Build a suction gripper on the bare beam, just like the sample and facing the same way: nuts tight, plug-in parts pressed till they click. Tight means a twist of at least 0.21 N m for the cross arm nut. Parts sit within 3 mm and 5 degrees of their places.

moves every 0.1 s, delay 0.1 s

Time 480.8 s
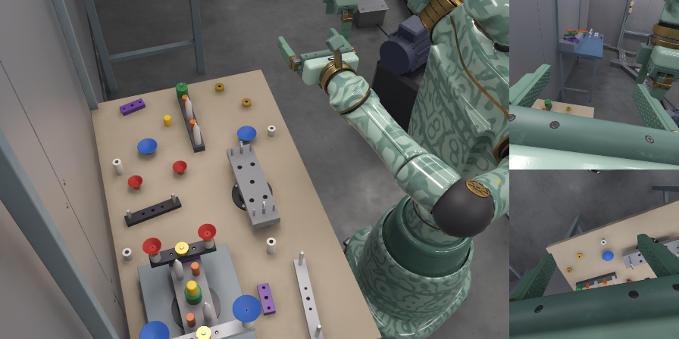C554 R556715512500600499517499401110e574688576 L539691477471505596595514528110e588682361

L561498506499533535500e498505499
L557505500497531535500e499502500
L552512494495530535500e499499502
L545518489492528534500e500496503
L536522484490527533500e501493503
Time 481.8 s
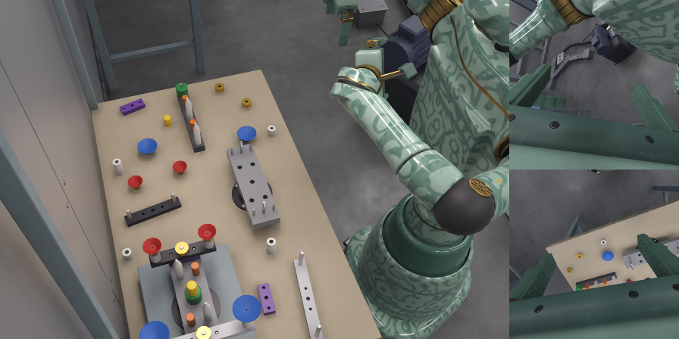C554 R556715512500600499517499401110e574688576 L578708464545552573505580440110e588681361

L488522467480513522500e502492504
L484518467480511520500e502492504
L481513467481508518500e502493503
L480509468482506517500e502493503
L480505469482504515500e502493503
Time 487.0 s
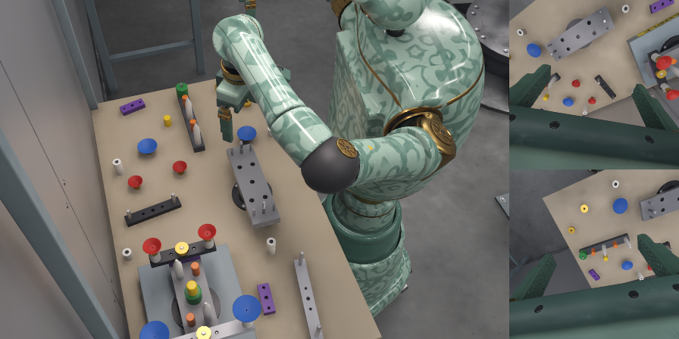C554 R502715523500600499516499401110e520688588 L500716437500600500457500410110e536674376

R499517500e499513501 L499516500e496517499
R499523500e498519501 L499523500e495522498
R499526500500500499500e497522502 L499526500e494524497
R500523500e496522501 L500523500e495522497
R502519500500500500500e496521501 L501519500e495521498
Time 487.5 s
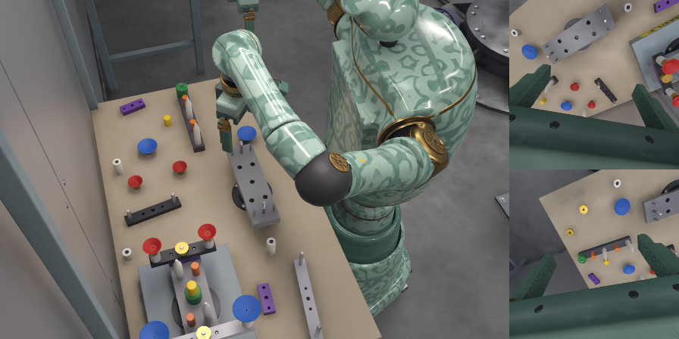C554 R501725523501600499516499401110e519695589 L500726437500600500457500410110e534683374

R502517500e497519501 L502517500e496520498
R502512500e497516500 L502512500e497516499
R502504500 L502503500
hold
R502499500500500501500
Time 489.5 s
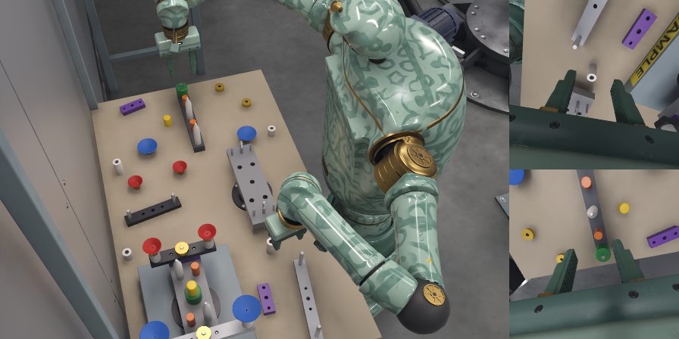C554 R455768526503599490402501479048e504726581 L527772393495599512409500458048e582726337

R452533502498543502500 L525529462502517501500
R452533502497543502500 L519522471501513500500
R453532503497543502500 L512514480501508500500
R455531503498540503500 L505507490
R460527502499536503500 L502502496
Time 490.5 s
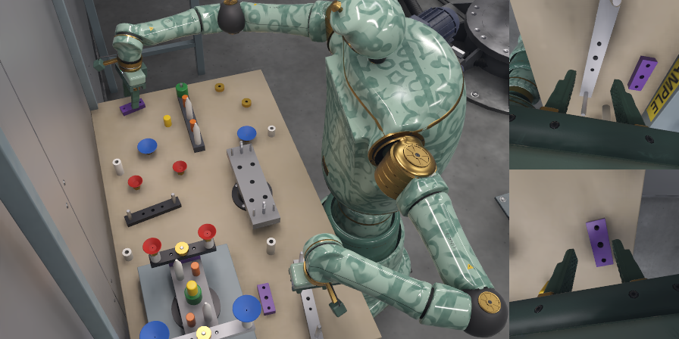C554 R415795529485599491450501586048e492742556 L539786375497599517401500484048e608735340

L500500500500501500500
hold
hold
L501499500
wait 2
R500498500
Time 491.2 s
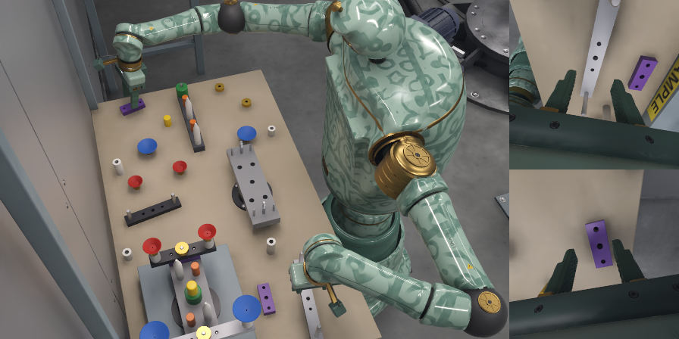C554 R415795529485598491449500586048e492742556 L539785375497599517401500485048e608735340

hold
hold
hold
R500509503 L500509502
R499519506 L499519503500499500500e498503500
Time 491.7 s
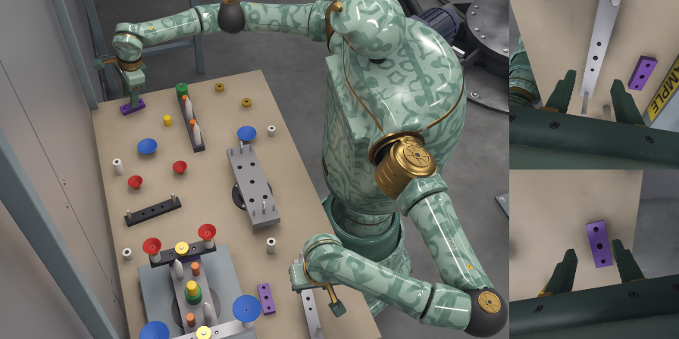C554 R414795529484598491449500586048e492742556 L539786375497599517401500485048e608735340

R499522505 L499524502e498503500
R499519502 L500524501499500500500e499502500
R501511500 L501524500e498500500
R501504501 L501524499e498501500
L501522499
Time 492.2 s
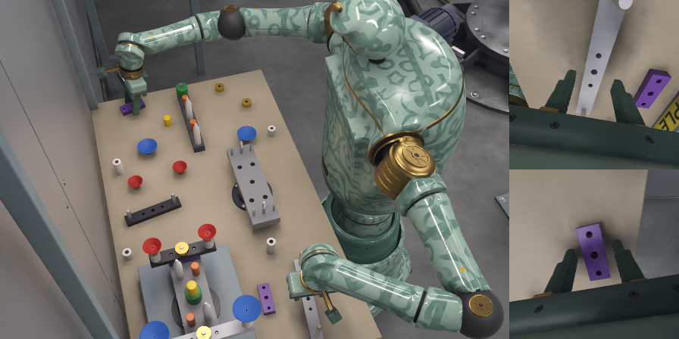C554 R414804530485598491449500586048e492746554 L538799375497599517401500485048e606736339

L501518500
L501510500
L500503500
hold
hold
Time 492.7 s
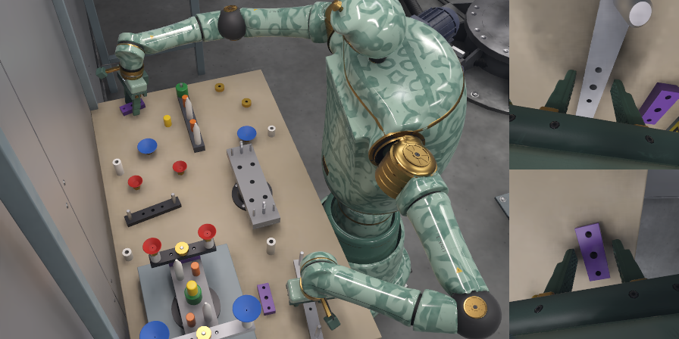C554 R414804530485598491449500586048e492746554 L538805375497599517401500485048e605736339

R500500500500499500460 L501500500500500500460
R501500500500499500460 L501500500500500500460
R501499500500500500472 L501500500500500500461
hold
R500499500
hold
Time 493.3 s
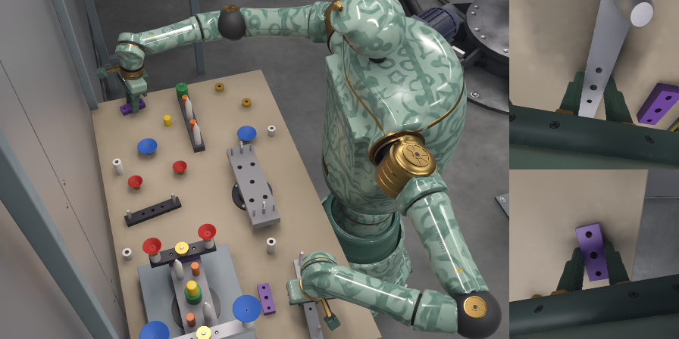C554 R414804530485598491449500586027e492746554 L539805375497599517401500485028e605736339

hold
R504487496
R510475490500501501500
R521469479e505494520
R531469468500502500500
R537471462500503499500
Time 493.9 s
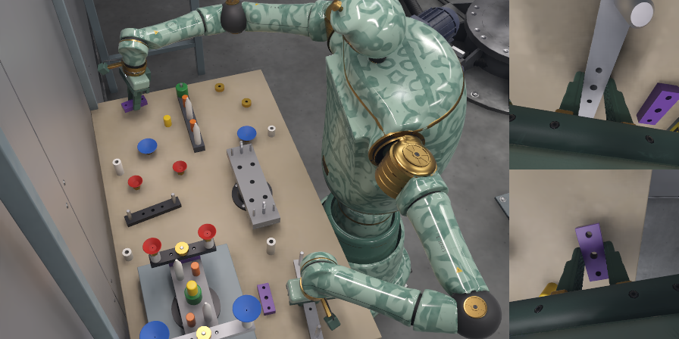C554 R419796525483598491450499586027e494744560 L539805375497599517401500485028e605736339

R540474459500503499500 L500499500
R541477458500503499500
R541478458500503499500
R541478458499502499500
R540478458499502499500
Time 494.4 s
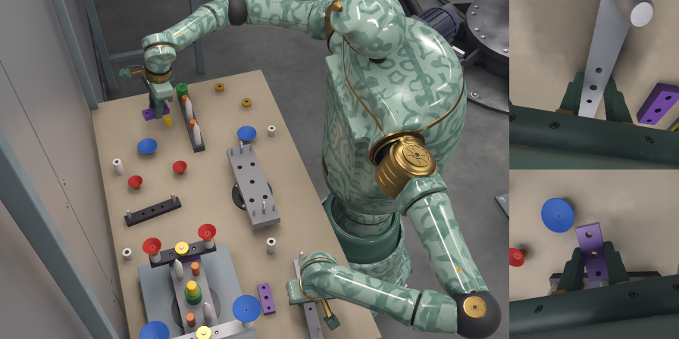C554 R439783504483598492455499589027e494740563 L538805375497599517401500485028e605736339

R540477458500503499500
R541478458500503499500
R541477457500503499500
R541477458499503500500e492491467
R541478458499502500500e493491464
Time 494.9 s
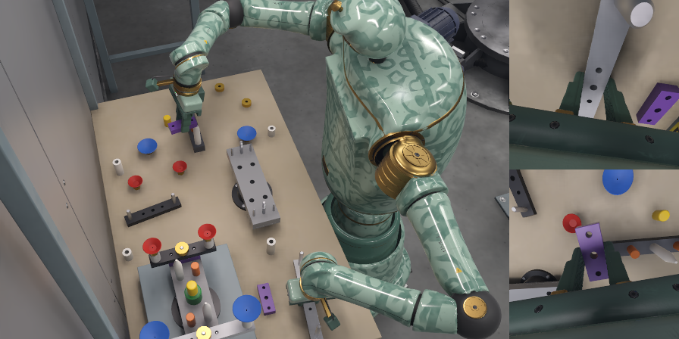C554 R461772481483598493459499591027e490734552 L538805375497599517401500485028e605736339

R541479458500502499500e495484462
R541484457500503499500e497482459
R542491456500503499500
R542500456499502499500
R542507457499502500500e505497456
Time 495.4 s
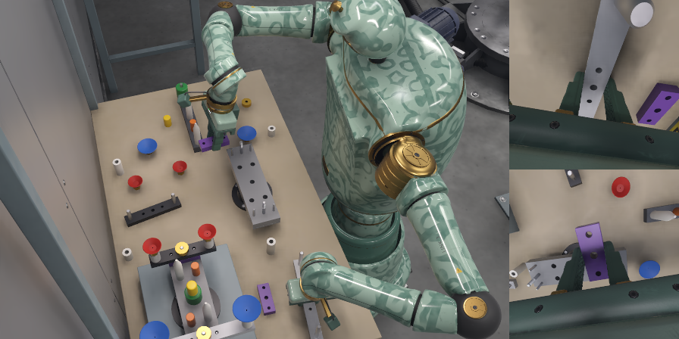C554 R483763458483598494464499593027e488727531 L538805375497599517401500485028e605736339

R542514458499503500500
R541517458499503500500
R539518460500502499500e514505456
R535516464500502499500e515503461
R527512473499502500500e513501471
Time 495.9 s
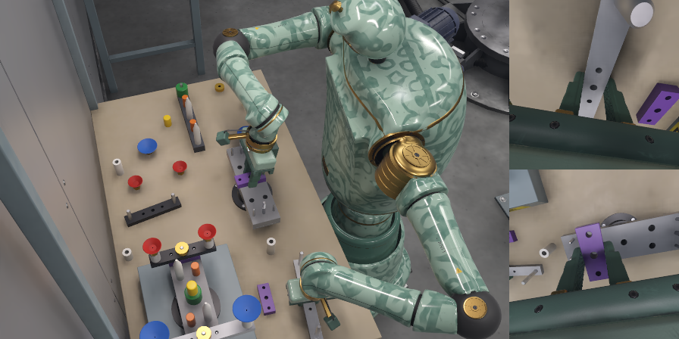C554 R504771435483598495469499595027e494728505 L538805375497599517401500485028e605736339

R518509482e509499482
R509504492e504498493
hold
hold
hold
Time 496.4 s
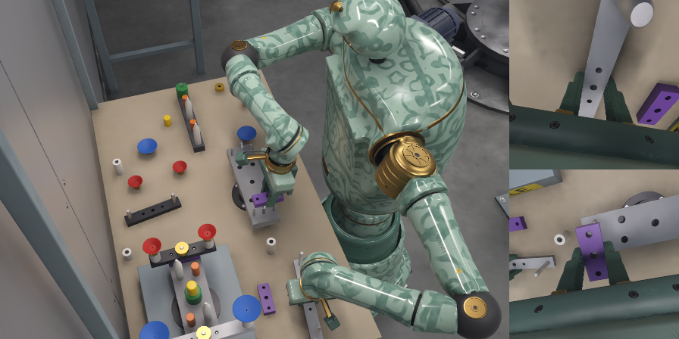C554 R513775426482598495471500596027e498728496 L538805375497599517401500485028e605736339

hold
R496499502
R493500503501500499500
R495500503
R498499501500500500500
hold
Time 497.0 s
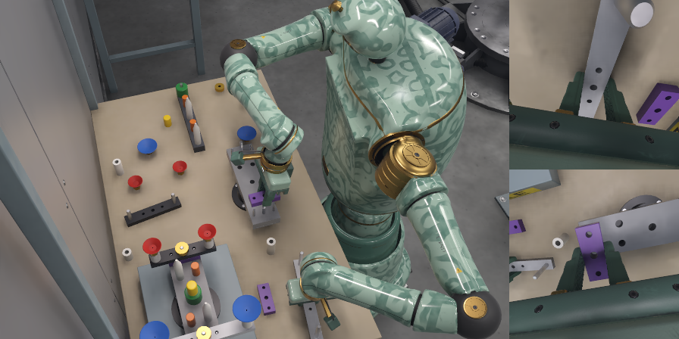C554 R511775427484599496471499596027e497728497 L538805375497599517401500485028e605736339

hold
R501504501
R501509501
R500510500
R500509500
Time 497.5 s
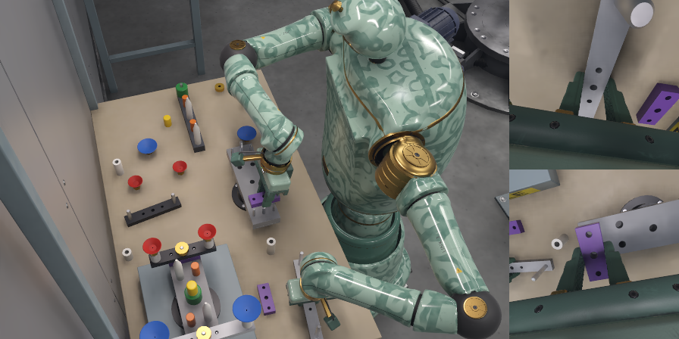C554 R510777427483598495471499596027e497729498 L538805375497599517401500485028e605736339

R501510500
R501511501
R500509501
R500506500
hold
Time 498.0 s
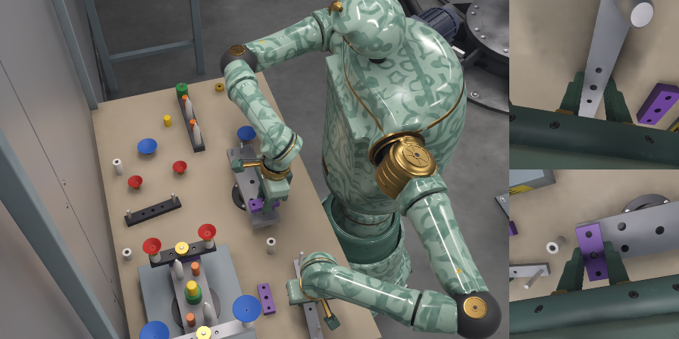C554 R510782427483598495471499596027e497733498 L538805375497599517401500485028e605736339

hold
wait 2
R500500501
R500503501
R500505501
R500505500
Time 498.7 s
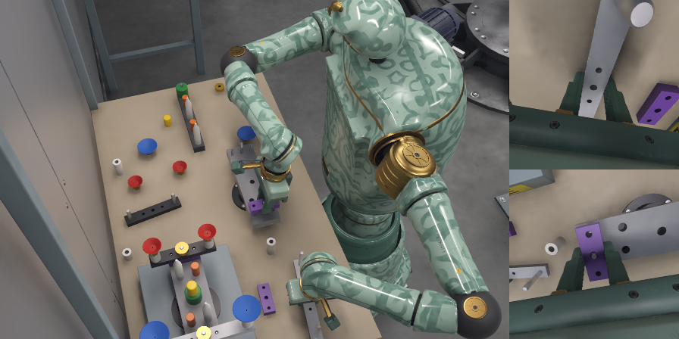C554 R510784427483598495471499596027e497734498 L538806375497599517401500485028e605736339

R500504500
hold
R500505500
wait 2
R500501500
R500498500
R501497500
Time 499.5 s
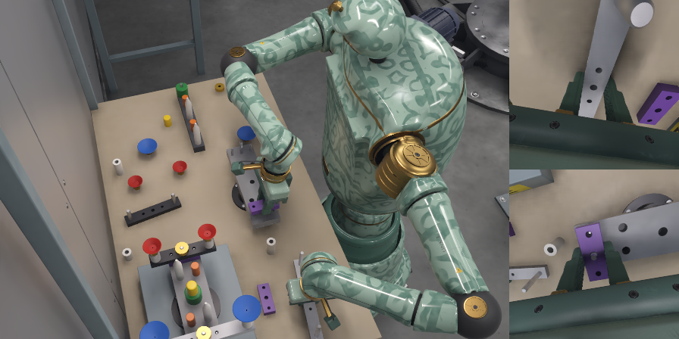C554 R510784427483598496471499596027e497734498 L538806375497599517401500485028e605736339

hold
R501501501
R500503501
R500503501
R501503500
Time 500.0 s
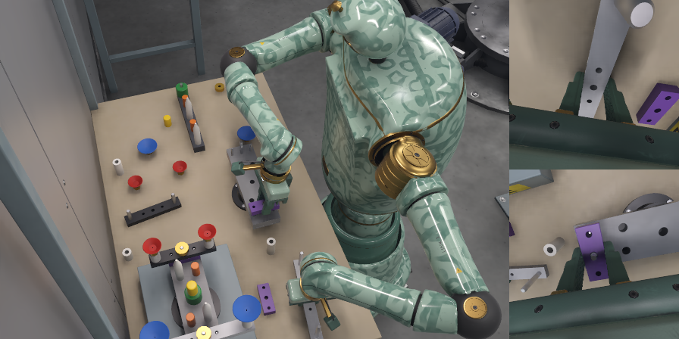C554 R510785427483598495471499596027e497734498 L538805375497599517401500485028e605736339

R501502500
hold
hold
R500505501
R500511501
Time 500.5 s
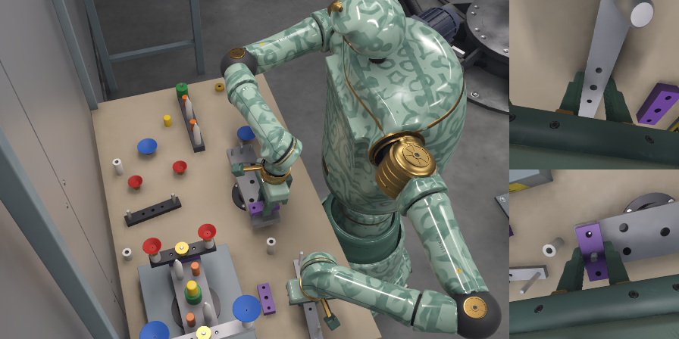C554 R510786427483598495471499596027e497735498 L538805375497599517401500485028e605736339

R500511500
R501509500500500500513
R501505500
hold
hold
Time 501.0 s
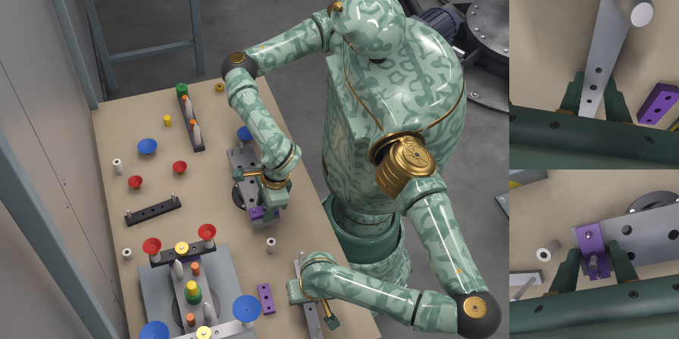C554 R510791427483598496471499596040e497738498 L538805375497599517401500485028e605736339

R500497501
R500486501
R500472501 L500498502
R499457501 L498490506500504500500
R495450503 L494479513500510500500
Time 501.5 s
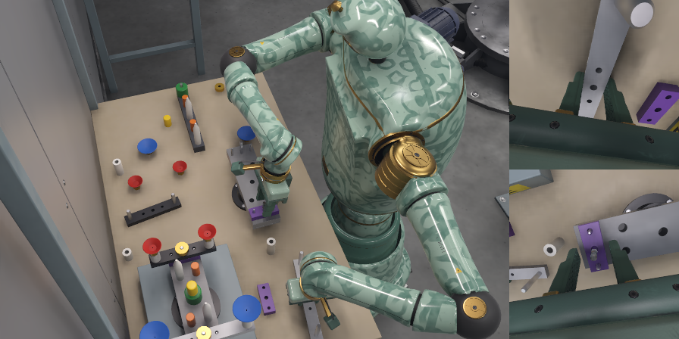C554 R510783427483598496471499596040e497734498 L538805376497599517401500485028e605736339

R477462510500500502500e495476513 L489470525500519500500
R457482518499499504503e489491526 L483465534500526500500
R445499523499500505500 L479464541500531500500
R443508525499500506500 L478464543501533500500
R444511524498500506500 L479465544501534500500
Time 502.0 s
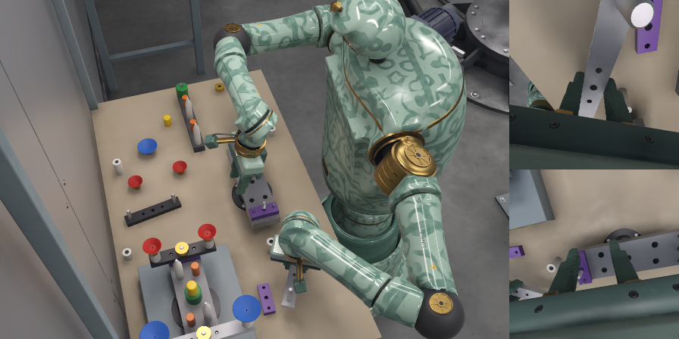C554 R491770435478597494471499596040e493724507 L531789392505599515404500529028e586730336

R444511524498500506503 L479466544501534500500
R443511524498500507500 L478472547500536500500e433469525
R444511524498500507500 L477480548501537500500e435471533
R444511524498501506500 L478491545501535500500
R445511524498501506500 L481498539501530501500
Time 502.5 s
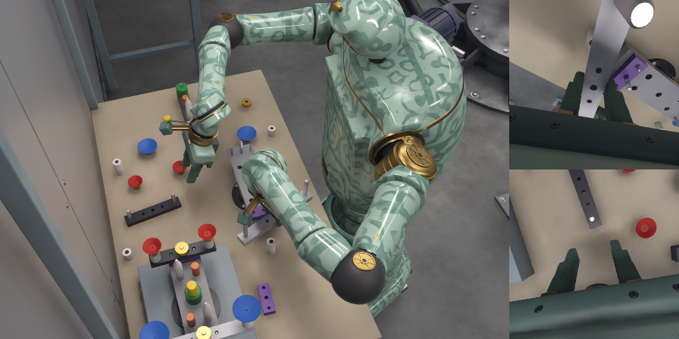C554 R461776448467594491470499595043e489728523 L519775416514599509443501582028e551715347

R445512523499500506500 L486501528501523501500
R445513523499500506500 L491502518501515501500
R445514522498500506500 L495501509501507500500
R446515522498500507500
R448516522498500507500
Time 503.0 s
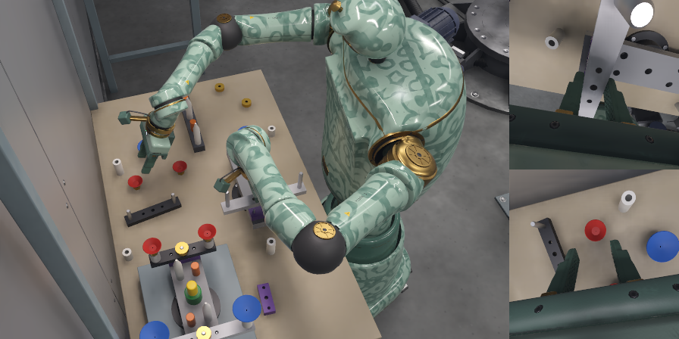C554 R430783461458590488471499596043e488734530 L513776427516599505471500596028e535711359

R453515520498500506500
R465512514498500504500
R477508509499500503500
R489503504
hold
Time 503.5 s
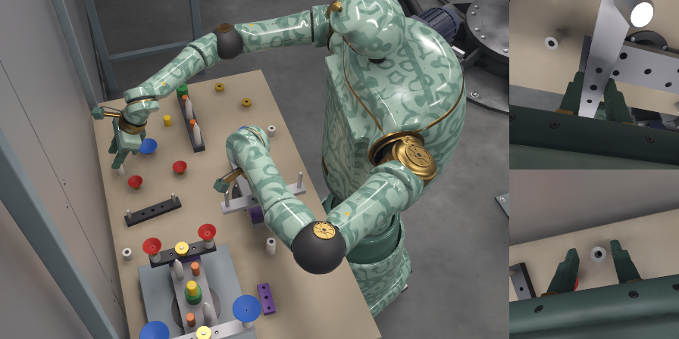C554 R411789470452587486471499596043e489740528 L513776427516599505471500596028e534711359

hold
hold
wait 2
R501510501 L501501501
R501520503 L502503501
R501524502 L502504501
